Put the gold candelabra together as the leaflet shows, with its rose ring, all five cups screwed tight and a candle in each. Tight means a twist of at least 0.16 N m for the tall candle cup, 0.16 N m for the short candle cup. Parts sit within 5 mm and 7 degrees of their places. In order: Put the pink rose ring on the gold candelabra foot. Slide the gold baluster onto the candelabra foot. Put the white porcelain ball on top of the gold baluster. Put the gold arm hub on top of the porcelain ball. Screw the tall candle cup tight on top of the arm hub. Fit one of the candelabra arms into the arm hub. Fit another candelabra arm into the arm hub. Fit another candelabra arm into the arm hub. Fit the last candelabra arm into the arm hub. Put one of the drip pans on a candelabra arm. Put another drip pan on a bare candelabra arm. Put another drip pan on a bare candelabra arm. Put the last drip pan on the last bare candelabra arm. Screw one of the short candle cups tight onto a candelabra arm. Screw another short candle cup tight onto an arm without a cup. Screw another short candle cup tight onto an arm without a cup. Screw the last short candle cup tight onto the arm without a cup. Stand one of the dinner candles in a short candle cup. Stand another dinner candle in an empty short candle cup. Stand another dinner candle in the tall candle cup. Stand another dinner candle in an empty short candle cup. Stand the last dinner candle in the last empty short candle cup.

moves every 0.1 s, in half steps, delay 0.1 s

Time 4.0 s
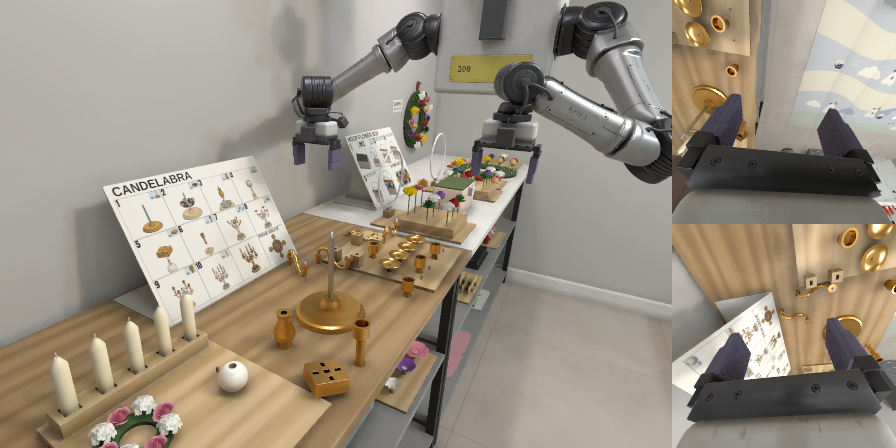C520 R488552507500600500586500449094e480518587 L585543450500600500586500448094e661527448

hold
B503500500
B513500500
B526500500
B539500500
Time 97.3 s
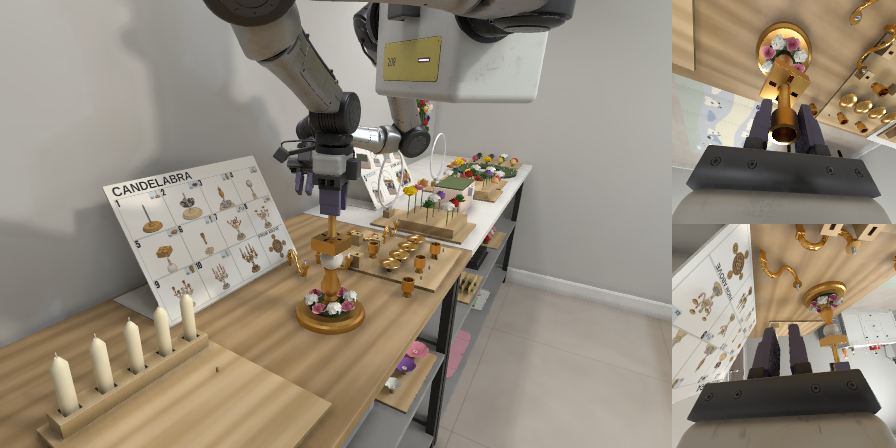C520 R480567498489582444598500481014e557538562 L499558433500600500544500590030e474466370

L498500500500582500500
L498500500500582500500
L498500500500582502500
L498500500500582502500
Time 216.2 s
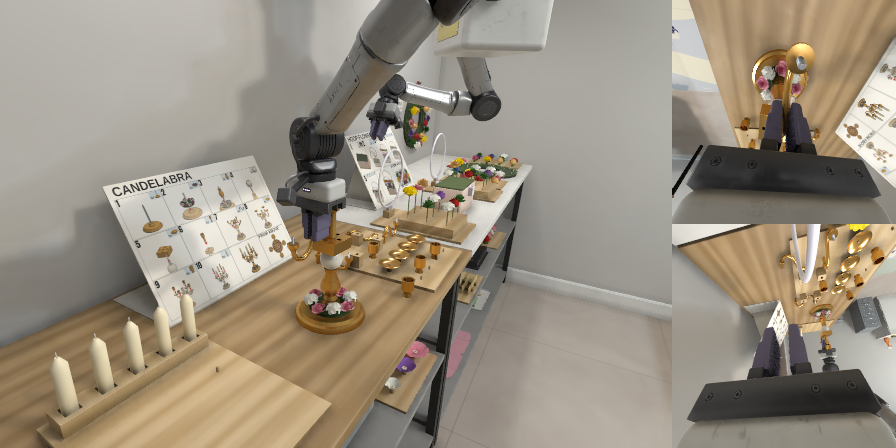C520 R533542578470582451585500448014e627514611 L491568424500600501420500560009e530466378

hold
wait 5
L506506499498500500500
L506504499500500500500
hold
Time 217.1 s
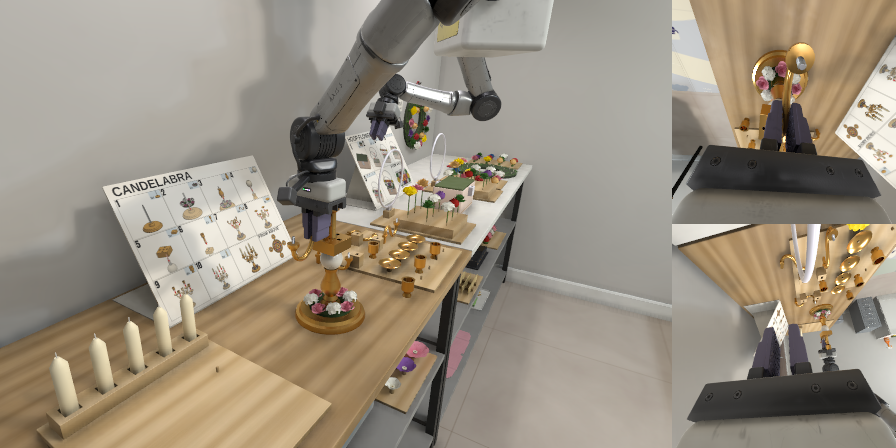C520 R533542579470582451585500448014e627514611 L491568424500600500420500559009e531466378

L504502499
hold
hold
hold
L504502501500500498500
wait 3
L504500499
hold
L504498501
hold
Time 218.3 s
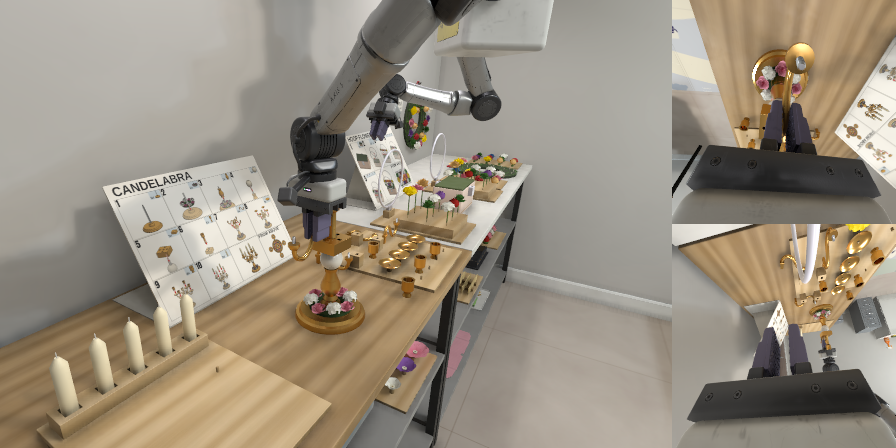C520 R533542579470582451585500448014e627514611 L491567424500600501419499559009e531465378

L502498500
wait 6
L502500500500500500515
L502500500500500500507
hold
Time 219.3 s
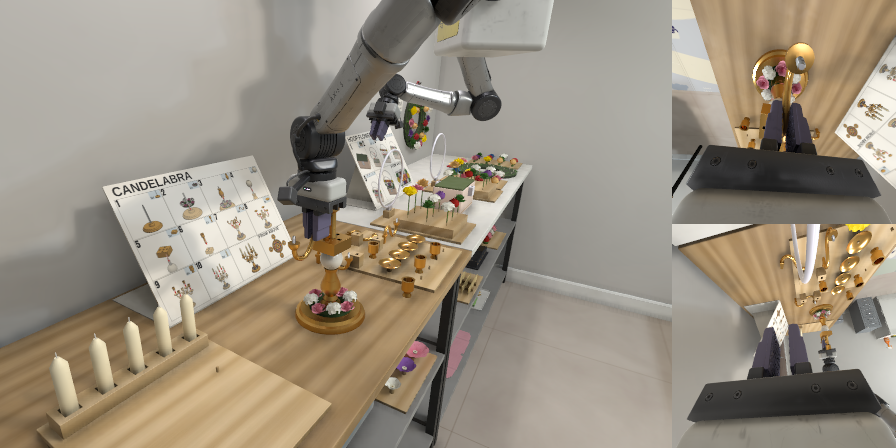C520 R533542579470582451585500448014e627514611 L491567424500600500419499559009e531465378

hold
hold
hold
L500498500
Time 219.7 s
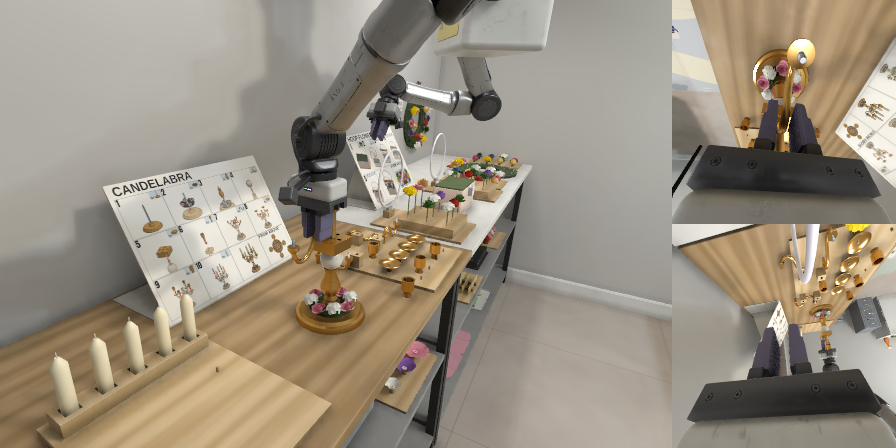C520 R533542579470582451585500448014e627514611 L492567424500600500419500559016e531465378

hold
hold
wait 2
L500498500
L500496500
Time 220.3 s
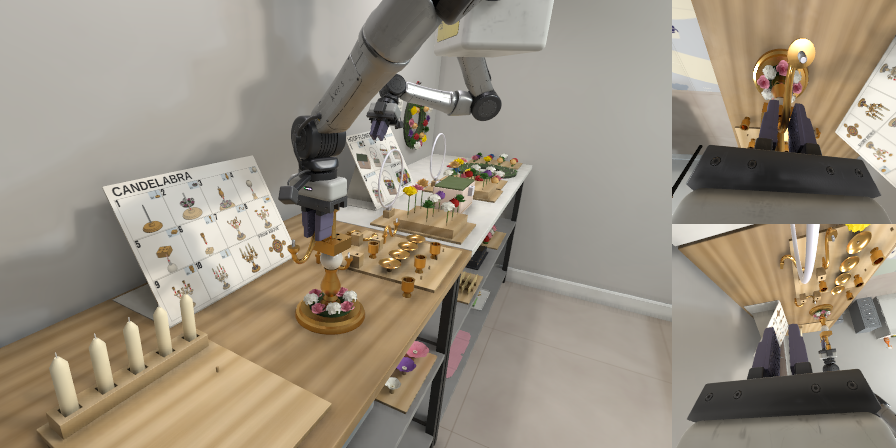C520 R533542579470582451585500448014e627514611 L492567424500600500419500559016e531465378

L500494500
hold
hold
hold
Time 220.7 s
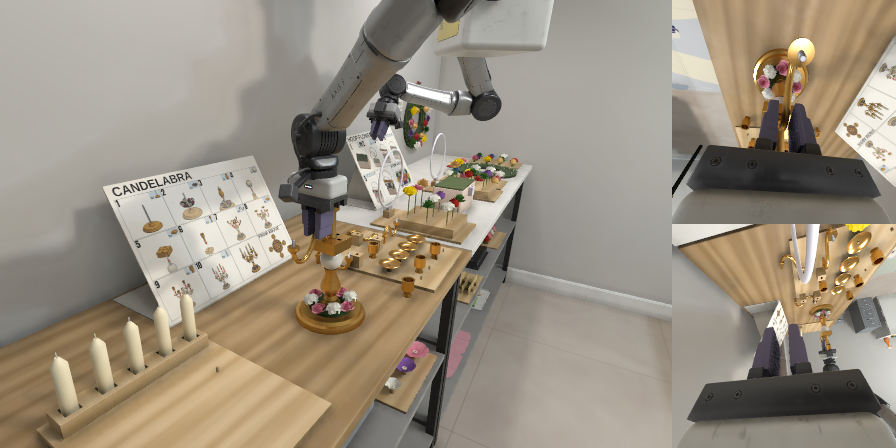C520 R533542579470582451585500448014e627514611 L492566424500600500419500559016e531465378

hold
L500500500500500500484
hold
hold
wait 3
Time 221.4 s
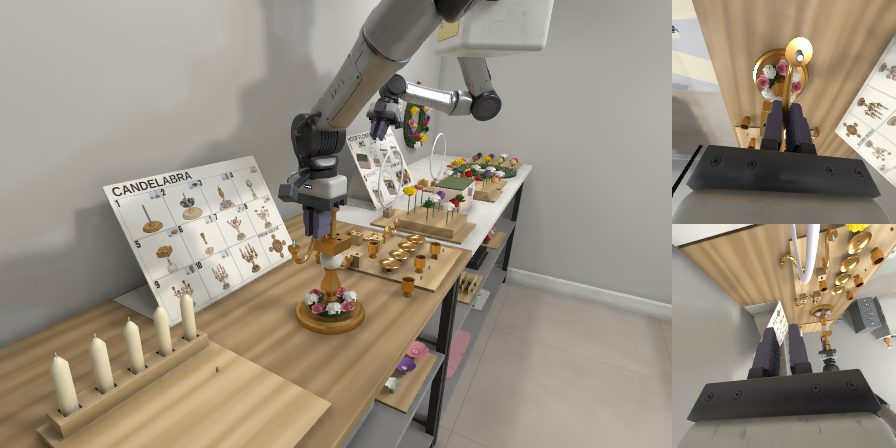C520 R533542579470582451585500448014e627514611 L492566424500600501419500559009e531465378

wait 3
L500504498
hold
L500506500
L500508500
L500510500
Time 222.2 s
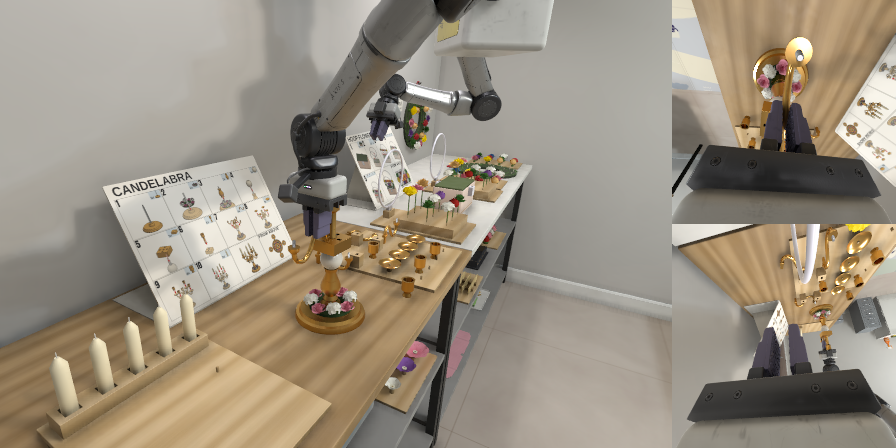C520 R533542578470582451585500448014e627514611 L492566424500600501419500559009e531465378

L500510498498500502500
hold
L502510498
hold
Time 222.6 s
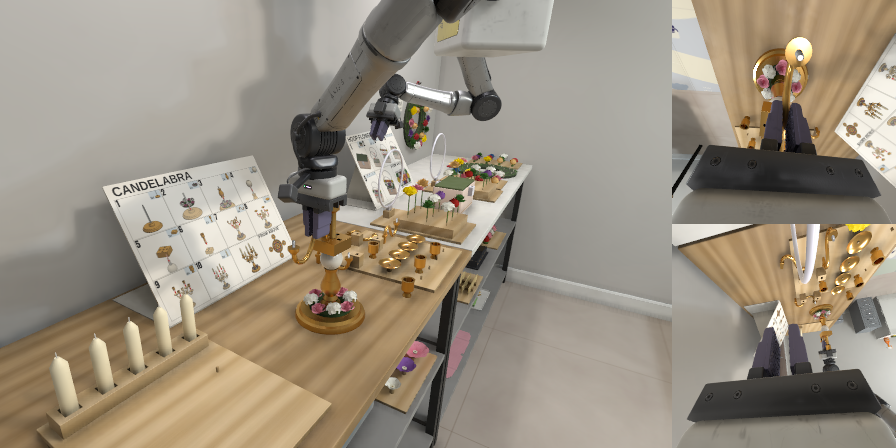C520 R533542578470582451585500448014e627514611 L491566424500600501419499559009e531465378

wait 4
L502508498
L502506498
L502504498
L502502498
L502500498500500498500
L502498498
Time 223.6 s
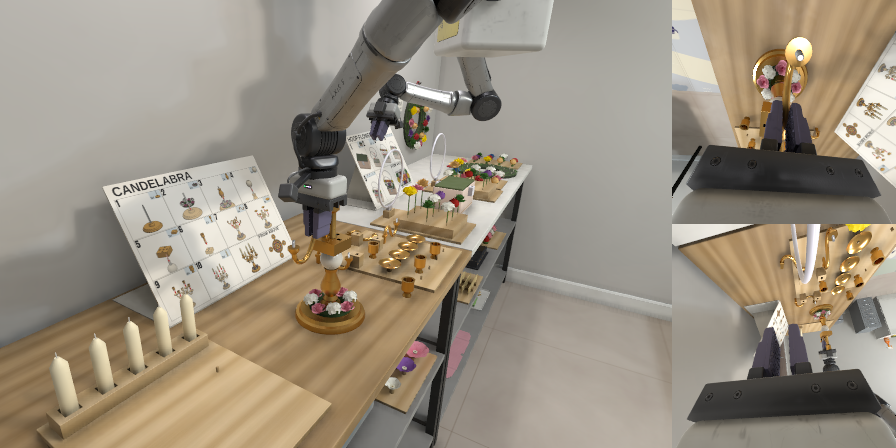C520 R533542579470582451585500448014e627514611 L492566424500600500419499559009e531465378

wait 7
L502496500
hold
L500494500
hold
